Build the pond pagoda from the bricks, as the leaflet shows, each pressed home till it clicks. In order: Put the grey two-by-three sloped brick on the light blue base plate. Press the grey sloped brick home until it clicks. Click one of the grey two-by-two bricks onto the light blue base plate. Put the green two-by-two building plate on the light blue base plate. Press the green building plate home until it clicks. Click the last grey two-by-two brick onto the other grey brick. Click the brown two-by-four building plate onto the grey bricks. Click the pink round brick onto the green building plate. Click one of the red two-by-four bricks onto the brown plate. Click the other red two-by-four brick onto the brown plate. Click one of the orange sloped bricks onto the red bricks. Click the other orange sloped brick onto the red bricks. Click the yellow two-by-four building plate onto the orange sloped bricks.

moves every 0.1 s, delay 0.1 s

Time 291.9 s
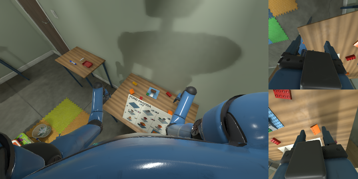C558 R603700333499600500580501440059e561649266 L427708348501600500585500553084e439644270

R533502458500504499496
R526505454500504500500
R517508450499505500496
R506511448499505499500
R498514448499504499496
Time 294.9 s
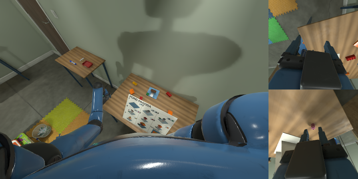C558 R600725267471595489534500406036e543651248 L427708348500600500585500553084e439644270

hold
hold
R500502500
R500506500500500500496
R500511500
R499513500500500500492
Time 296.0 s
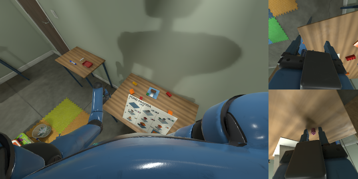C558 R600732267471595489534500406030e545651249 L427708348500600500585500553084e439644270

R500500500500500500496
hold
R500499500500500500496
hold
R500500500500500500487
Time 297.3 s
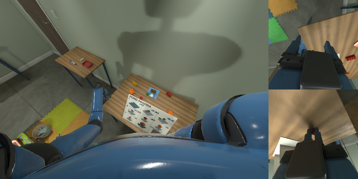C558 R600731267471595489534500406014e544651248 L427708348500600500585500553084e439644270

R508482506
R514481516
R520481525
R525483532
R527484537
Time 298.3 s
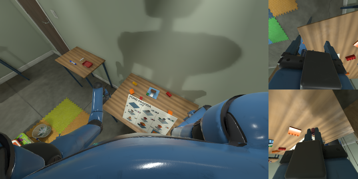C558 R617713299471595489534499406014e566649261 L427708348500600500585500553084e439644270

R497490548
R493492548
R489493547501501500500
R482493544501502500500
R475493541500503500500
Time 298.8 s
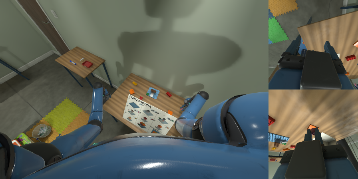C558 R614709326471595489533499406014e574645274 L427708348500600499585500553084e439644270

R469495538500503500500
R465496535501503500500
R462498532501504500500
R461498531501504501500
R460499530500505501500
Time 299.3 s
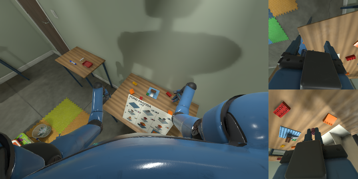C558 R595707345471595491527499404014e571643282 L427708348500600499585500553084e439644270

R459500529500505500500
R458501526501505500500
R456502523501506501500
R455503521501507501500
R454503519500508500500
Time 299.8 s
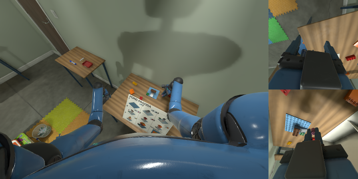C558 R572707360470595494517500402014e565642288 L427708348500600499585500553084e439644270

R454505518500508500500
R455507518501508500500
R456511519501508501500
R459516519500507501500
R466521518500506500500
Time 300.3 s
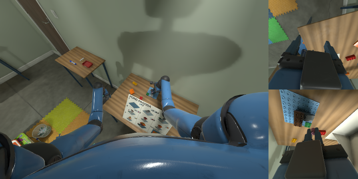C558 R547712371469595499502499400014e557641292 L427708348500600500585500553084e439644270

R474525515501505500500
R484525509
R493523504501501500500
R498516502
R500509501
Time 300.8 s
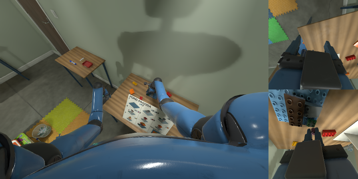C558 R536725376469595501496500400014e553635302 L427708348500600499585500553084e439644270

R501504500
hold
hold
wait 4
R501500499
R501501498
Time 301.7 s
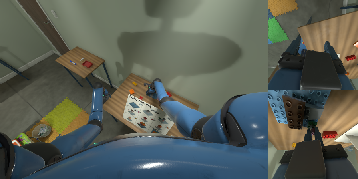C558 R537727376470595501497500400014e552634304 L427708348500600499585500553084e439644270

hold
R501501500
R501501500
hold
R500501499
hold
R500502500
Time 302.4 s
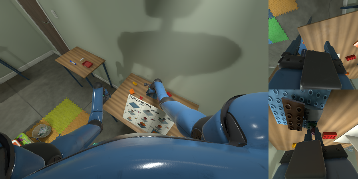C558 R537727376470595501496500400014e553634304 L427708348500600500585500553084e439644270

R500503500
hold
R500504500
hold
hold
hold
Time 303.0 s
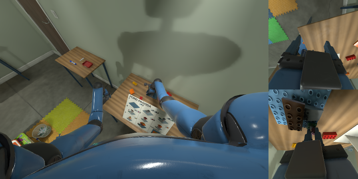C558 R537727376469595501497500400014e553633306 L427708349500600500585500553084e439644270

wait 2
R500503499
R500501499
R500500499
R500499499
R499499500
R499498500
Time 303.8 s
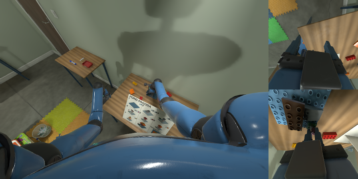C558 R537727376470595501497500400014e553634304 L427708348500600499585500553084e439644270

hold
hold
hold
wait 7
R499500501
hold
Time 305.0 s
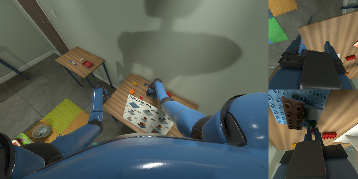C558 R537727376470595501497500400014e553634304 L427708348500600499585500553084e439644270

hold
R500501499
hold
hold
R500500500
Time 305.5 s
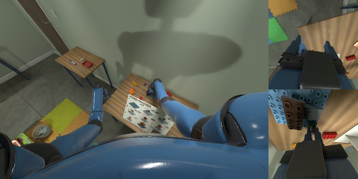C558 R537727376470595501497500400014e552634305 L427708348500600499585500553084e439644270

hold
R500501500
hold
R500501500
hold
R500501500
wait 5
R500502499
R500503499
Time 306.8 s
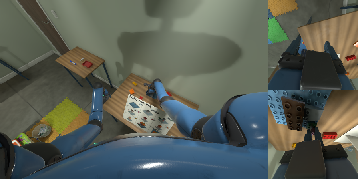C558 R537728376470595501497500400014e553633305 L427708348500600500585500553084e439644270

R500504500
R500504500
R500504500
R500505500
R500506499
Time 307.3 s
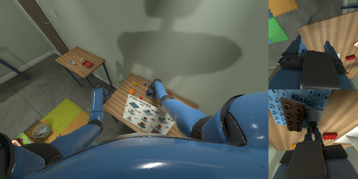C558 R537728377469595501497500400014e553632307 L427708349500600500585500553084e439644270

hold
R500507499
hold
hold
hold
hold
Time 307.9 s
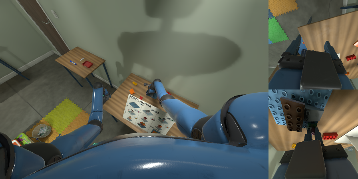C558 R537728377469595501497500400014e553631308 L427707349501600500585500553084e439644271

R500505499
R500504499
R500502499
R500501499
R500500499
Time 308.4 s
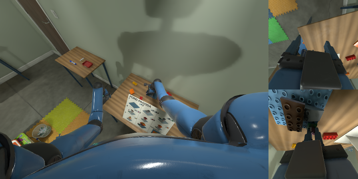C558 R537728376469595501497500400014e553632306 L427708348500600500585500553084e439644270

R500500499500500500516
hold
hold
hold
hold
hold
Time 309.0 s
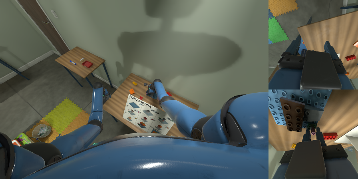C558 R537728376469595501497500400030e553633306 L427708348500600500585500553084e439644270

hold
hold
R500497500 L500498500
R500491500e500491501 L500491500e500491500
R501483500e500481502 L500482500e500482500
R501477500e500478501 L500478499e500478500
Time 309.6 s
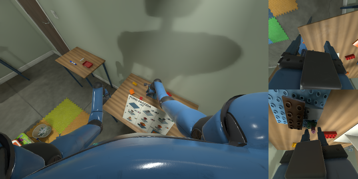C558 R537728376469595501497500400030e553634305 L427707348500600500585500553084e439645270

R500477499e500480499 L500478499e500479500
R500481499e500478502 L500481499e500480500
R500489499e500484503 L500489500
hold
hold
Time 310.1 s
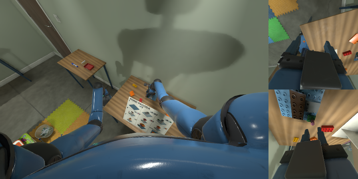C558 R537729376469595501497500400030e553633306 L427708348500600499585500553084e439644270

R500500501
hold
hold
R499499499500499499500
R499499498500497499504
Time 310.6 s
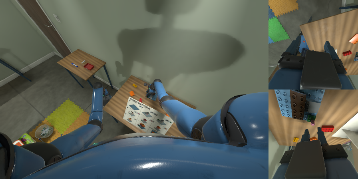C558 R537728376469595501497500400030e553633306 L427708348500600499585500553084e439644270

R498500497500495499500
R496500497501493498500
R495499496501489497500
R494499494501487497506
R493499493502485496500
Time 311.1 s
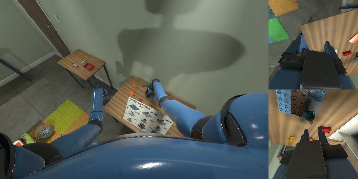C558 R535728374473596498511501401036e551633305 L427708348500600499585500553084e439644270

R492500492502483495500
R492500492502482495500
R492499493502482496505
R492500492501482496500
R492501492501482495500
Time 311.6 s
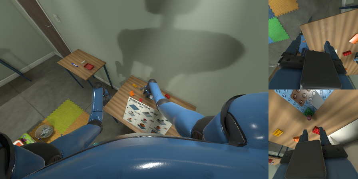C558 R531728371482598495540503408041e547635302 L427708348500600499585500553084e439644270

R492501493502482495500
R492501493502482496504
R492502493502482497500
R492504492502481497500
R492504493503481497500
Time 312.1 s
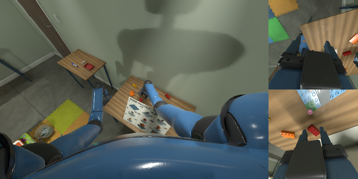C558 R526729366493600494571501430045e543637299 L427708348500600499585500553084e439644270

R491505493503482497500
R491507492503482498500
R491508492503482498505
R492508493502484498500
R493508493502486499500
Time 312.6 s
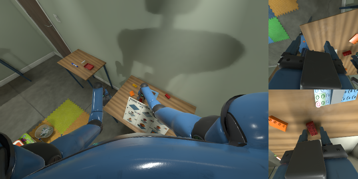C558 R521733362499600498591500459045e540639294 L427708348500600499585500553084e439644270

R494507494502489499500
R495507495501492499504
R497506497501495500497
R498504498
hold
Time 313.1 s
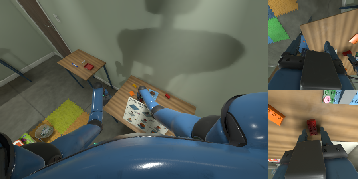C558 R519737360501600500597499474047e539640292 L427708348500600500585500553084e439644270

hold
hold
R500500500
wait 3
R500503500
R499507501
R499512502
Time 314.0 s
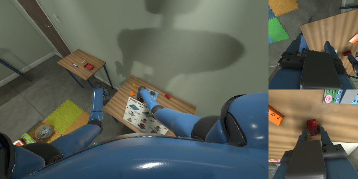C558 R518738360501600500597500474047e538640293 L427708348500600500585500553084e439644270

R500516501
R500513500
R500508500
R500504500
hold
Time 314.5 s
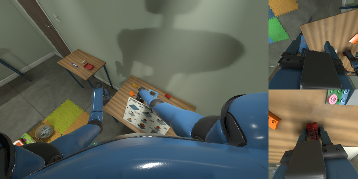C558 R518745360501600500597500474047e536635301 L427708348500600499585500553084e439644270

hold
R500499500500500500470
hold
hold
hold
hold
